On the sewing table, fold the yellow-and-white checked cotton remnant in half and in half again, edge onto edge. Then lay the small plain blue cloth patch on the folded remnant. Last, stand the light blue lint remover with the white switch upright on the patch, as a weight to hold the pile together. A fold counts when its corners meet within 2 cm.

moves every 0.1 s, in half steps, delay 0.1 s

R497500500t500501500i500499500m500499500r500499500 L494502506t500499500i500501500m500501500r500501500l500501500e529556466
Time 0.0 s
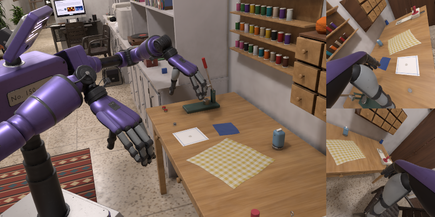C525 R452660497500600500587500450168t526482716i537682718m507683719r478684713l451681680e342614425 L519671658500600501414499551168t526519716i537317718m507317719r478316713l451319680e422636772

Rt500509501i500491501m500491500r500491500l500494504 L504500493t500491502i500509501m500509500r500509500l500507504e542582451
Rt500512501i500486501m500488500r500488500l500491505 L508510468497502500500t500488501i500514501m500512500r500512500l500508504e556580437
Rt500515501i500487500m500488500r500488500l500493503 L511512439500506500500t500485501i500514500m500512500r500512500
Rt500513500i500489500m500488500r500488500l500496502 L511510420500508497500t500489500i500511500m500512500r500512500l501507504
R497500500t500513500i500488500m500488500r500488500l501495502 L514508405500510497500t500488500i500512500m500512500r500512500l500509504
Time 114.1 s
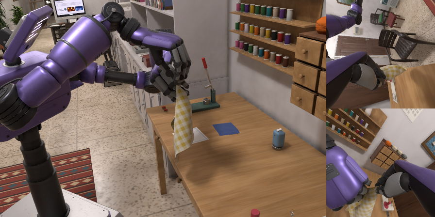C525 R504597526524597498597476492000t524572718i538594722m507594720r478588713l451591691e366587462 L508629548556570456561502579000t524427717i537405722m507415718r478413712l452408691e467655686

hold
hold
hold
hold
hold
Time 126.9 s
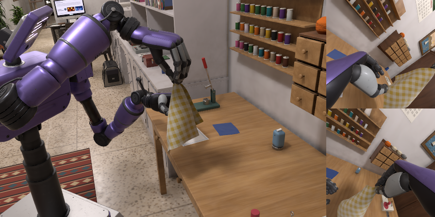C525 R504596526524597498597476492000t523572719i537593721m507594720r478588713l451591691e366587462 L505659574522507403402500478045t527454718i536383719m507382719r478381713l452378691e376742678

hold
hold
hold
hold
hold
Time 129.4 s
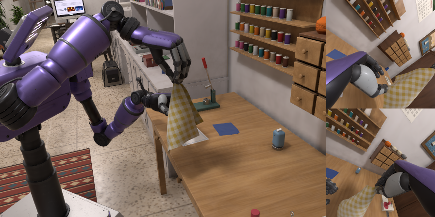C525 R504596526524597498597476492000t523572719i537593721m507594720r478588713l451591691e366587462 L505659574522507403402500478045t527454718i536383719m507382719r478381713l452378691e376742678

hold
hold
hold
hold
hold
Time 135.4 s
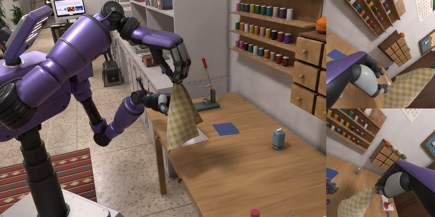C525 R504596526524597498597476492000t523572719i537593721m507594720r478588713l451591691e366587462 L505659574522507403402500478045t527454718i536383719m507382719r478381713l452378691e376742678

hold
hold
hold
hold
hold
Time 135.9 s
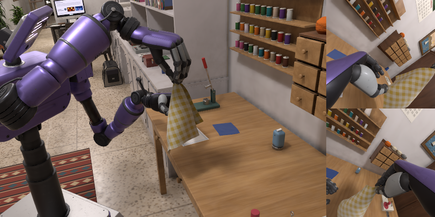C525 R504596526524597498597476492000t523572719i537593721m507594720r478588713l451591691e366587462 L505659574522507403402500478045t527454718i536383719m507382719r478381713l452378691e376742678

hold
hold
hold
hold
hold
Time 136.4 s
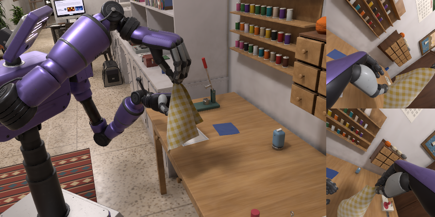C525 R504596526524597498597476492000t523572719i537593721m507594720r478588713l451591691e366587462 L505659574522507403402500478045t527454718i536383719m507382719r478381713l452378691e376742678

hold
hold
hold
hold
hold
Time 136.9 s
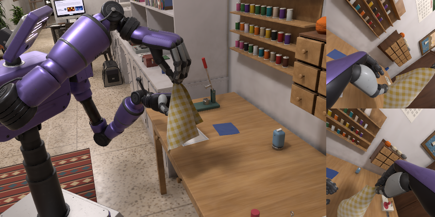C525 R504596526524597498597476492000t523572719i537593721m507594720r478588713l451591691e366587462 L505659574522507403402500478045t527454718i536383719m507382719r478381713l452378691e376742678

hold
hold
hold
hold
hold
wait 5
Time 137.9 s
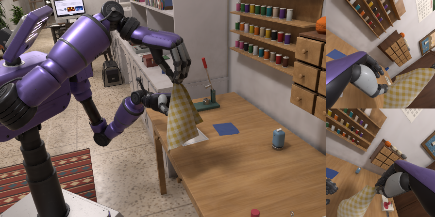C525 R504596526524597498597476492000t523572719i537593721m507594720r478588713l451591691e366587462 L505659574522507403402500478045t527454718i536383719m507382719r478381713l452378691e376742678

hold
hold
hold
hold
hold
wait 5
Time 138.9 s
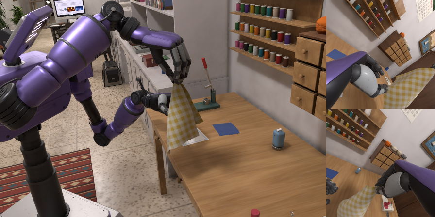C525 R504596526524597498597476492000t523572719i537593721m507594720r478588713l451591691e366587462 L505659574522507403402500478045t527454718i536383719m507382719r478381713l452378691e376742678

hold
hold
hold
hold
hold
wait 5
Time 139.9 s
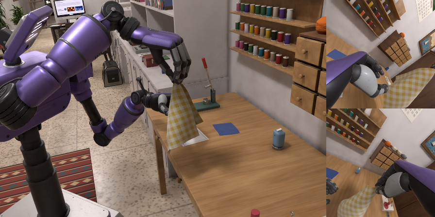C525 R504596526524597498597476492000t523572719i537593721m507594720r478588713l451591691e366587462 L505659574522507403402500478045t527454718i536383719m507382719r478381713l452378691e376742678

hold
hold
hold
hold
hold
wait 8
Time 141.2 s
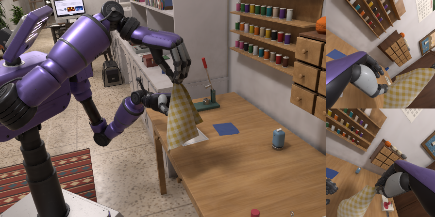C525 R504596526524597498597476492000t523572719i537593721m507594720r478588713l451591691e366587462 L505659574522507403402500478045t527454718i536383719m507382719r478381713l452378691e376742678

hold
hold
hold
hold
hold
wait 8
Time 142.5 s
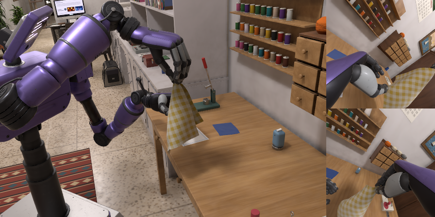C525 R504596526524597498597476492000t523572719i537593721m507594720r478588713l451591691e366587462 L505659574522507403402500478045t527454718i536383719m507382719r478381713l452378691e376742678

hold
hold
hold
hold
hold
hold
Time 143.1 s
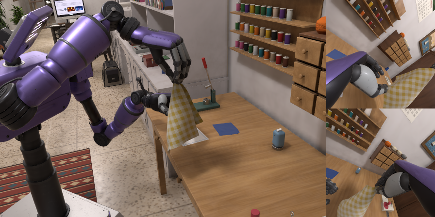C525 R504596526524597498597476492000t523572719i537593721m507594720r478588713l451591691e366587462 L505659574522507403402500478045t527454718i536383719m507382719r478381713l452378691e376742678

hold
hold
hold
hold
hold
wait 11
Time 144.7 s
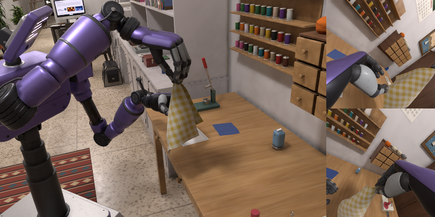C525 R504596526524597498597476492000t523572719i537593721m507594720r478588713l451591691e366587462 L505659574522507403402500478045t527454718i536383719m507382719r478381713l452378691e376742678

hold
hold
hold
hold
hold
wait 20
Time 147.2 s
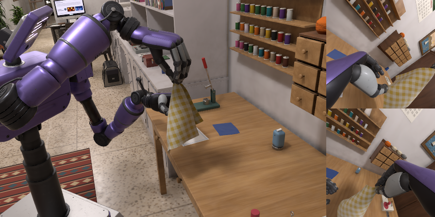C525 R504596526524597498597476492000t523572719i537593721m507595720r478588713l451591691e366587462 L505659574522507403402500478045t527454718i536383719m507382719r478381713l452378691e376742678

hold
hold
hold
hold
hold
hold
